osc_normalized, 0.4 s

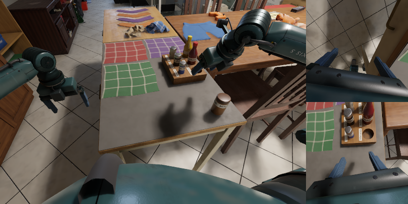R 478 -323 875, 50 6 -86, 11 -99 0, 70. L 543 195 755, 0 0 -100, 0 -100 0, 110. Base. Head -16 48. Camera 105 -22 1182, 64 -18 -74, -27 -96 0

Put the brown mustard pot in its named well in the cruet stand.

[-0.468, -0.155, 0.009, -0.001, -0.001, 0.237, -0.27, 0.000, 0.000, 0.000, 0.000, 0.000, 0.000, -1.00, 0.000, 0.000, 0.000, 0.000, 0.000]
